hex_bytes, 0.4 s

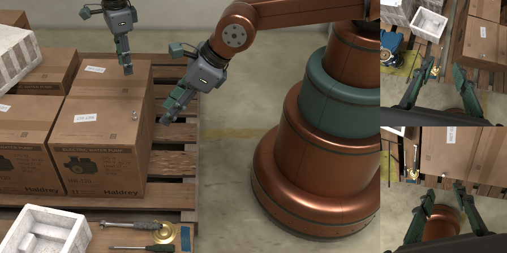R -195 633 900, 1 100 0, -39 1 92, 46. L -53 592 649, -54 84 4, 8 0 100, 46. Camera 1172, 0 71 71, 100 1 0

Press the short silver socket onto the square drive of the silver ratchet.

7FF8009E3800800800AA27FF7FE7FB800800800AA0
